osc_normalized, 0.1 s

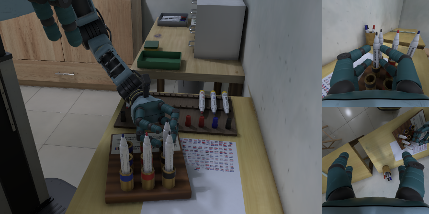R 536 -222 1137, 0 0 -100, 0 100 0, 112, tips 19 -66 131, 19 66 131, -19 66 131, -19 -66 131. L 544 59 863, 83 -56 -2, -56 -83 -1, 18, tips 19 17 131, 19 -18 131, -19 -17 131, -19 17 131. Base. Camera 822 -383 1241, -47 72 -51, 84 55 0

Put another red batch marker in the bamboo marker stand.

[-0.002, 0.000, 0.001, 0.000, 0.000, 0.000, -1.00, 0.000, 0.000, 0.000, 0.000, 0.000, 0.000, 0.000, 0.000, 0.000, 0.000, 0.000, 0.000, -0.084, 0.063, 0.024, 0.085, 0.080, -0.030, 0.63, 0.000, 0.000, 0.000, 0.000, -0.006, 0.001, 0.000, 0.000, 0.000, 0.000, 0.009, 0.001, 0.000, 0.000, 0.000]
